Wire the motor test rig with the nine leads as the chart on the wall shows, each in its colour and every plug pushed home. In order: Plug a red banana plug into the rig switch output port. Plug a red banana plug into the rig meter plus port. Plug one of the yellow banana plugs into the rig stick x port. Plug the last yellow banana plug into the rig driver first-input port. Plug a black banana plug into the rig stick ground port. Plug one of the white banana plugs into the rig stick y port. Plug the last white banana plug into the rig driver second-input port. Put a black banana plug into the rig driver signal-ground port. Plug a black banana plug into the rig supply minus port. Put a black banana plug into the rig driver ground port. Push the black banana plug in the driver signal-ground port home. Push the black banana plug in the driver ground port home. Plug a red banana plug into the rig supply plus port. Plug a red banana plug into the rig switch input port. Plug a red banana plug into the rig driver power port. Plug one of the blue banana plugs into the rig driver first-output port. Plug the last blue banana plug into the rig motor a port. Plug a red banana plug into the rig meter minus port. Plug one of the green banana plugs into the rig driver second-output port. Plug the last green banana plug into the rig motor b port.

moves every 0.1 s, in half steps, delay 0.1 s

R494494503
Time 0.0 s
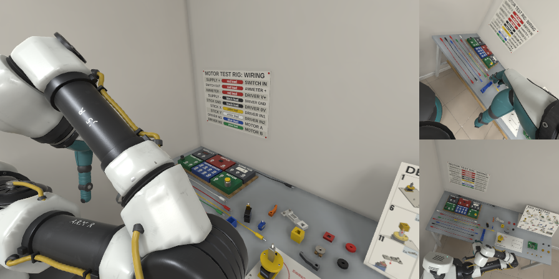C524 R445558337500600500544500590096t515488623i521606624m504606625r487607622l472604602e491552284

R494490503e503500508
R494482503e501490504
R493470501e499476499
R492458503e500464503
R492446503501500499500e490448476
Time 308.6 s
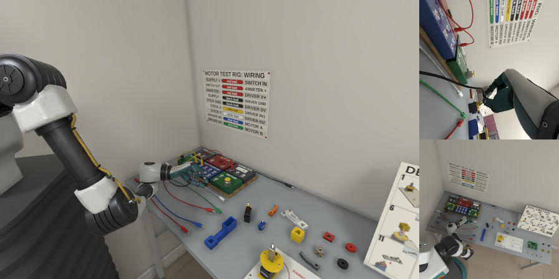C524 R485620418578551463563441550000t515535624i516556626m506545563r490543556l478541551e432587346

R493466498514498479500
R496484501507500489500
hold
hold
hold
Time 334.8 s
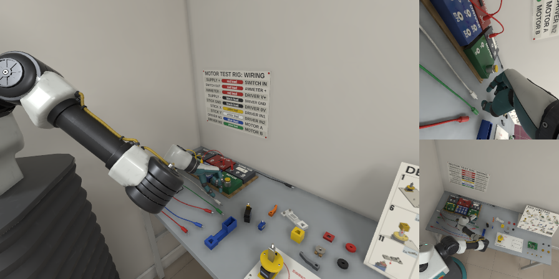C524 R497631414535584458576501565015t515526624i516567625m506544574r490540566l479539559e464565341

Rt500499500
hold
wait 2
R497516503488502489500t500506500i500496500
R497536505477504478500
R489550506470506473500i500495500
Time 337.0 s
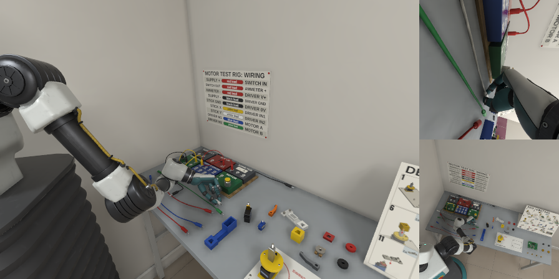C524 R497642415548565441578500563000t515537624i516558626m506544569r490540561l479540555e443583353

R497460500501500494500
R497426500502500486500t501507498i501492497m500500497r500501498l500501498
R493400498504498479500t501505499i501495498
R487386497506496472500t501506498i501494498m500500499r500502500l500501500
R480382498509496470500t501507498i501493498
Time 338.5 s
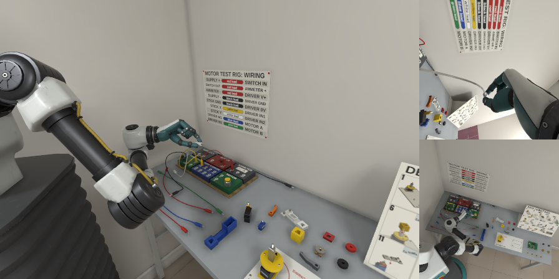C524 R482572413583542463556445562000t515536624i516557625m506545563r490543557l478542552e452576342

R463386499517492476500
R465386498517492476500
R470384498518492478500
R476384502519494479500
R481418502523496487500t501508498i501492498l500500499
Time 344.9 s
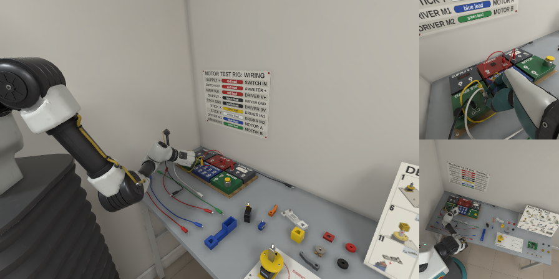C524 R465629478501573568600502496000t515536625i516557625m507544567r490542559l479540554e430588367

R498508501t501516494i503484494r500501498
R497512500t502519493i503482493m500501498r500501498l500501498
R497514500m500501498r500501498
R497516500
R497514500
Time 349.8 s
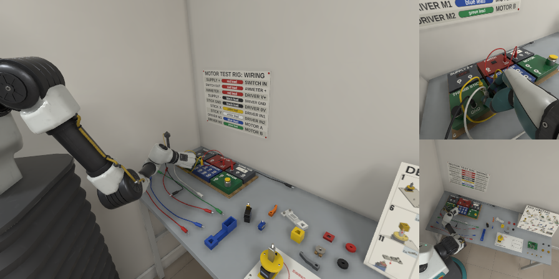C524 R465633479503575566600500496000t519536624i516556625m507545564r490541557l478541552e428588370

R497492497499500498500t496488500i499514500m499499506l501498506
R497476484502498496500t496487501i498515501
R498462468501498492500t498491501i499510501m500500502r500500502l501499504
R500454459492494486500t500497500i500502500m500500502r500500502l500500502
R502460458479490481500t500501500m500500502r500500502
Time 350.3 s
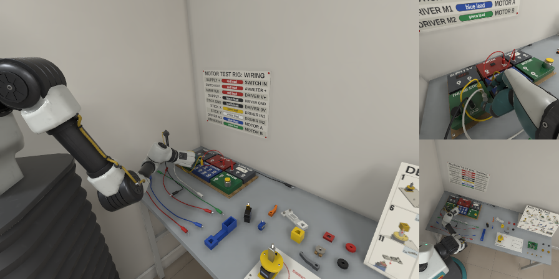C524 R465628476505575566600497497020t514523625i515571626m506544571r490540563l479539558e430588364

R506470459471486480500i500499500m500500502r500500502l500500501
R507480461468486482500t500501500m500500502
R508486462466486484500m500500502
R508490462466484484500
R510492464466484484500
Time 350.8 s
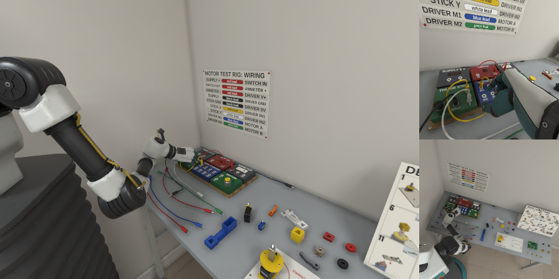C524 R467624466510587548598484509018t515524624i515570626m506543573r490540566l479539560e434587360

R508494462466486486500
R508496462466486486500
R510498464467486488500
R511500466467484488500
R508500465466484489500
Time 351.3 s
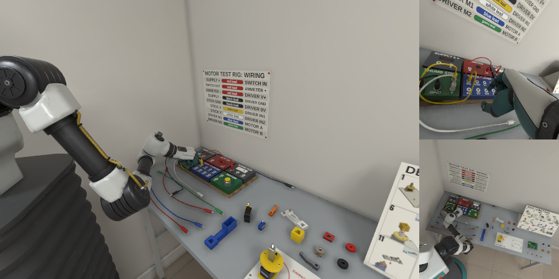C524 R470623456516596524593477527018t515524624i515570626m506543574r490540566l479539560e438585356

R510500464464484488500
R510500464464486488500
R508502465466486489500
R508504465465484492500
R510504464465484492500
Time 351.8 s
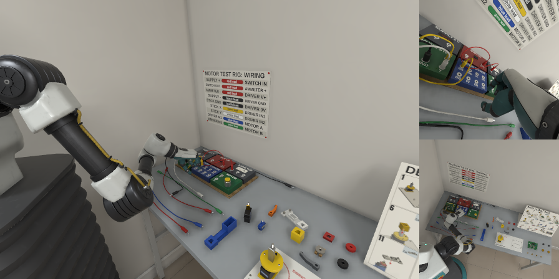C524 R473624446524597498587479545018t515524624i515570626m506543574r490540566l479539560e441584355

R511504466464484490500
R509504467465484492500
R508506465465484492500
R510508458465486492500
R512514457467486494500
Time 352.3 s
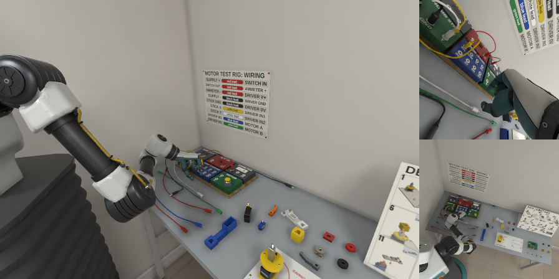C524 R476626435533590472577491563018t515524624i515570626m506543574r490540566l479539560e443583352

R511524460473490496500
R509530470484496500500
R503522482493500501500
hold
hold
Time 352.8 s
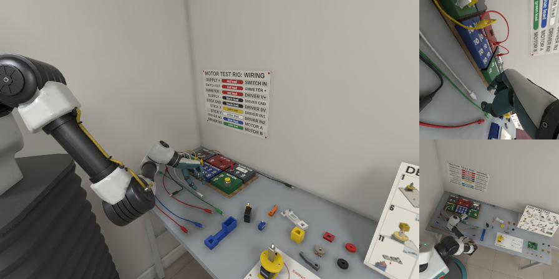C524 R479631427537584460574500568018t515524624i515570626m506543574r490540566l479539560e443583350

hold
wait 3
R490514526488500489500
R482530551478500479500
R476544556474502474500
R480544539477500478500
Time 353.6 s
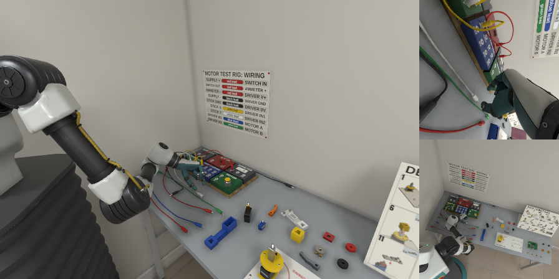C524 R478634431541579454574500567018t515524624i515570626m506543574r490540566l479539560e435587357

R489540519483500483500
R495528504488500489500
R495514491495500494500
R493504482
R496498473
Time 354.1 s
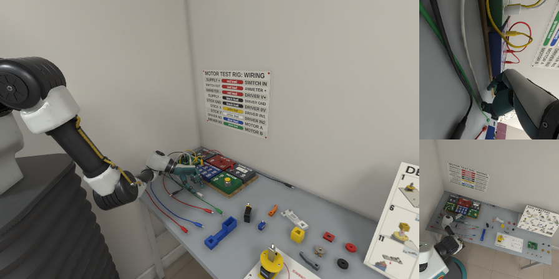C524 R476642436550566444574500567018t515524624i515570626m506543574r490540566l479539560e424589369

R501498469
R511496468t501499500
R514496473
R512498483
R505498493
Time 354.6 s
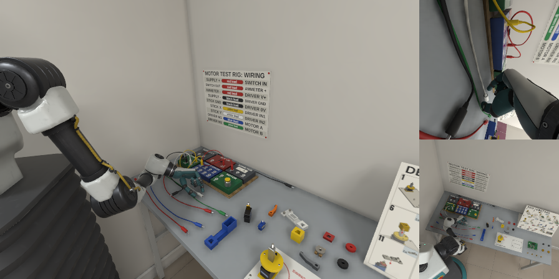C524 R478642428551566444574500567018t515524624i515570626m506543574r490540566l479539560e427589362

hold
hold
Rt500505500i500495500
R497496500
Ri500494500
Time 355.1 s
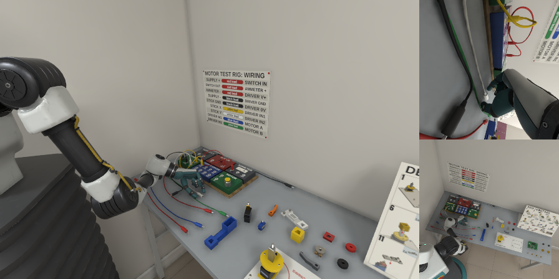C524 R478642428551566444574500567017t515524624i515569626m506543574r490540566l479539560e427589362

Rt500504500i500494500
R498498501i500494500
R498500501t500503500i501494500
R498504501t500504500i501494500
R499508498t500504500i501494500
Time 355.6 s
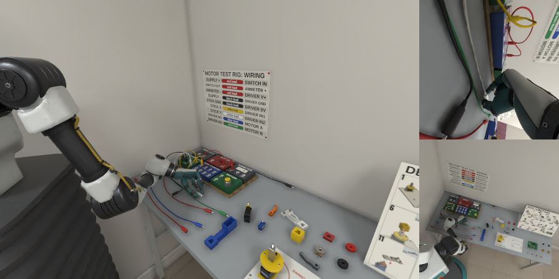C524 R478642428551566444574500567006t515531624i516560626m506543574r490540566l479539560e427589362

R499510498t500504500i501493499
Rt500502500i501493499
R497506497t501504499i501493498l500500499
R497502497t501508497i502489496m500500497r500500497l501500497
hold
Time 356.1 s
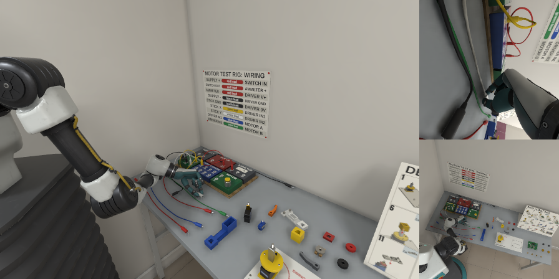C524 R478642428551566445574498567002t515533625i516557627m506543574r490540566l479539560e427589362

Rt501509498i502488496m500500497r500500497
Rt501509498m500500497r500500497l501500497
Rm500500497
Ri502488496m500500497r500500497
R497488497500500500500m500500497r500501497l500500498
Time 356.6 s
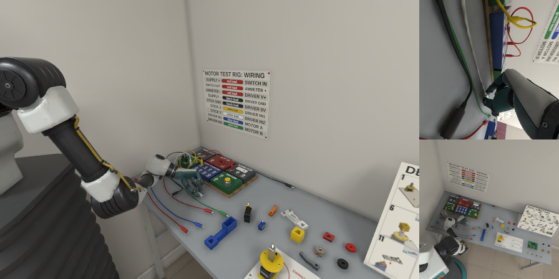C524 R478642428551566444574499567000t515535624i516556626m506544569r490540561l479539555e427589362

R497464497502502496500
R497440497511506494500t501507498i502490497m500500497r500501498l500501498
R497430497525510496500t501505499i501493498m500501498r500501499l500501499
R499430498534512498500t501504499m500501500r500501500l500501500
R500436500536512500500t501505499i501494498m500500502r500501501l500501501
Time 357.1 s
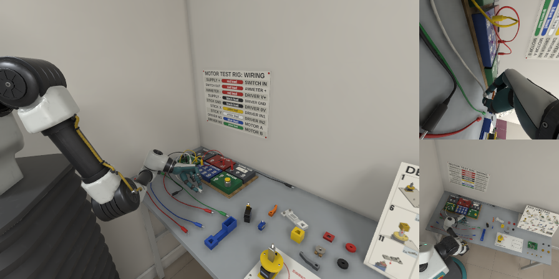C524 R478632428550570450577490563001t515534625i516555626m506544565r490541558l479540552e431588357

R500440503537512501500r500500502l500500502
R501444507537512501500
R500446516538512503500
R499450521537510504500
R500454528537510504500
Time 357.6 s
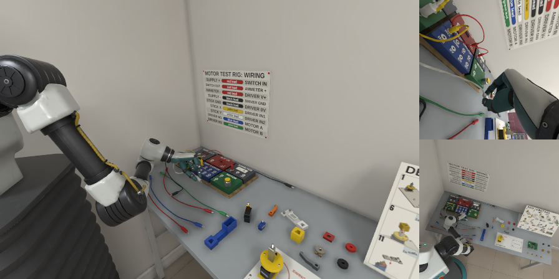C524 R478620430546583467582475551001t515533625i516555626m506544567r490541560l479540554e437586353

R501462533538508506500
R500466538539508507500
R500472541538508508500
R500476544538508508500
R500480544537508511500
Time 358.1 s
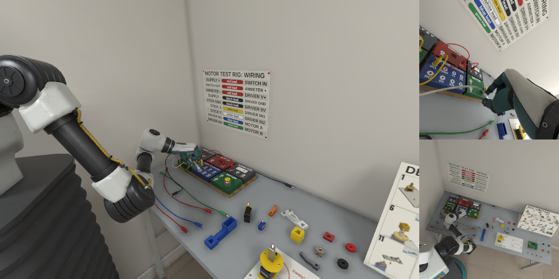C524 R478612439540592492587465535001t515533625i516555626m506544567r490541560l479540554e442583354

R500484544537506511500
R501486543537506511500
R501490543537506514500
R501494546535506515500
R501504543534506516500
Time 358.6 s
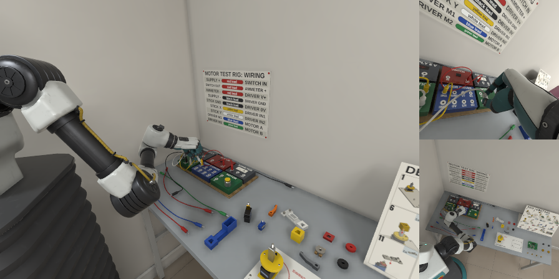C524 R479609451531593520592466518001t515533625i516555626m506544567r490541560l479540554e445582356

R501516540535508518500
R503532529533508519500
R500544516532508521500
R499554506530508522500
R495552504532510523500t501507498m500500501
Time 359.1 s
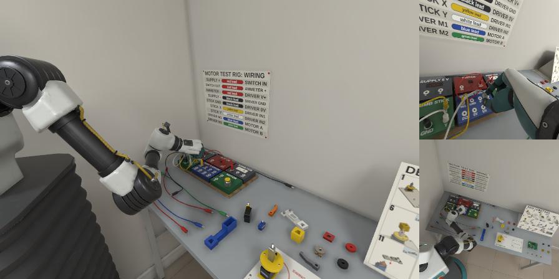C524 R479614460519588544597477504001t515533625i516555626m506544567r490541560l479540554e446582357

R490548513530508525500
R479540528527506524500
R473526540523502520500
R471512541516500513500
R478500530t500505499i501493498
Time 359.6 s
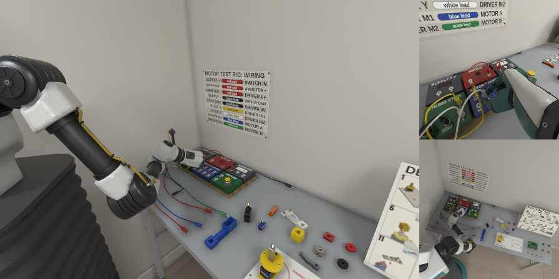C524 R476625465506577563600497495001t515534625i516556626m506544568r490541560l479540554e442584357

R487496516
R495496504
hold
hold
hold
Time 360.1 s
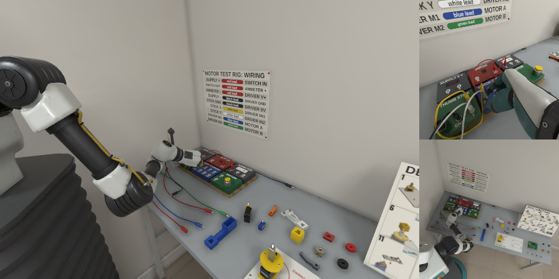C524 R473626469504576565600499495001t515533625i516555626m506544568r490541560l479540554e439585359

hold
hold
R502502499503500503500t501507498i501492498
R506504498505498506500
R506506498
R502506499
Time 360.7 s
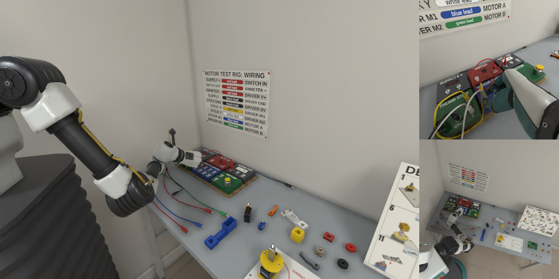C524 R474627469501574567600502496001t515533625i516555626m506544568r490541560l479540554e440584359

R497506500
R496504501
R497504503
R498506501
hold
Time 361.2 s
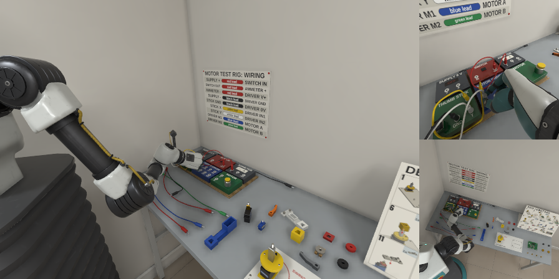C524 R474629469501574567600502496001t515533625i516555626m506544568r490541560l479540554e440584359

hold
Rt500509498i501491497m500500499r499500499l500500499
Rt501510497i502489496m500500498l500501499
Rt501512497i502488496m500500497r500501498l500501498
R498502501t501516495i502484494r500501498
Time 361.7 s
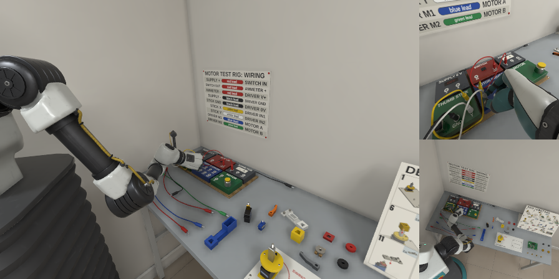C524 R474629469501574567600502496001t515533625i517554626m506544566r490541559l478541553e440585359

R498506501t502519494i503482493m500501498r500501498l500501498
R497512500m500501498r500501498
R499514498
R500514500
R500516500
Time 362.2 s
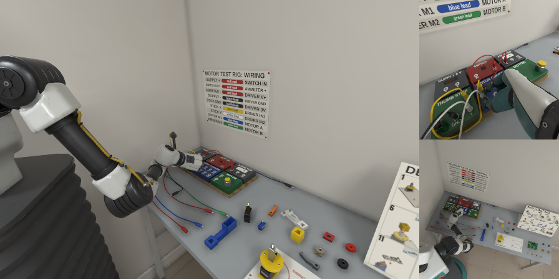C524 R474630469501574567600503496000t515535625i525552626m506545563r490543556l478542551e439585359

R500518500
R501518502
R501512504t502511496i495490495
hold
Rt503509497i497489495
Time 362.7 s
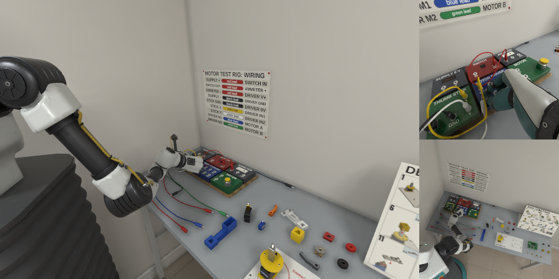C524 R474633469501574567600502496000t513543622i520548625m506545563r490543556l478542551e438585359

Ri500486494
Rt505509497i502486494
R497502497
Rt504506498i498491496m500500498r499501499l500500499
R499492493497498497500t504503499i501493497m500500499
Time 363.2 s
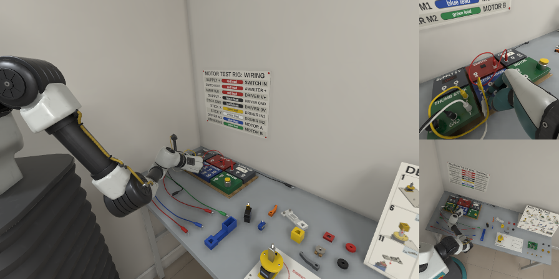C524 R474633470501574567600502496000t511543622i518548625m506545563r490543556l478542551e438585360

R505474483494492489500t504496500i500503500m500499503r500498502l501499502
R506458479489486480500t503487501i498514501m500501507r501497508l501497505
R503456482484478477500t503485502i498519502m500499510r500498506l501498506
R499466486481474477500i498515501m500500506r500499504
R497472490478472476500t501495501m500499505r500500502l500500502
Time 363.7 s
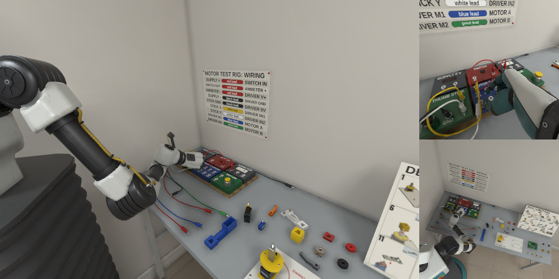C524 R475627466503579561599490507009t514530623i517563626m506544571r490541562l478539556e442583355

R495476491478472476500m500500502r500500502l500500502
R494478492478472476500i499500500r500500502
R491480489478472476500m500500501r500500502l500500502
R491480489478474476500i499500500r500500502
R489482486477472478500l501500501
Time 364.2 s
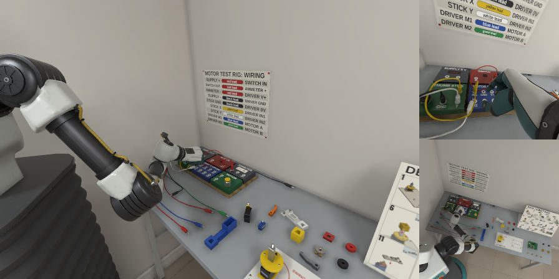C524 R474622462508589545590474536013t514527624i515567626m506544574r490541565l478539559e448580351

R486482488477472478500
R484484487477472478500
R483488488477472478500
R482490487478472479500
R480490488478470479500
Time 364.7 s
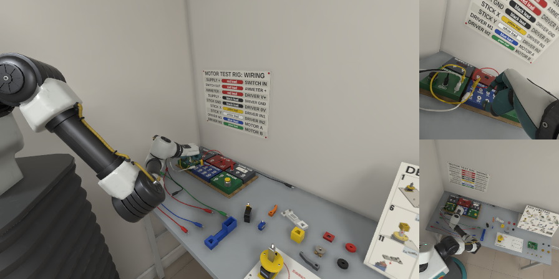C524 R472619459515594531574468559013t514527624i515567626m506544574r490541566l479539559e450578348

R479492486478470479500t501501500
R477492490480470478500
R475494492481470479500
R473494496479468481500
R472498500479468481500
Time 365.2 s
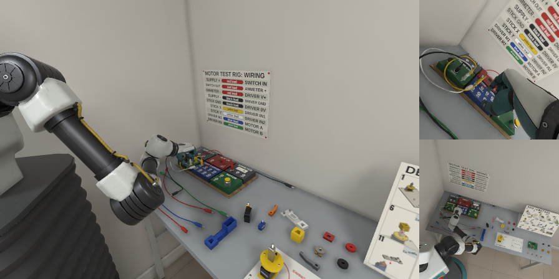C524 R467618455526595520551469580012t515528624i515567626m506544574r490541566l479539559e451578346

R471498505481468479500
R473502511482466481500
R475502517482466481500
R477504519482466481500
R479504519482466481500
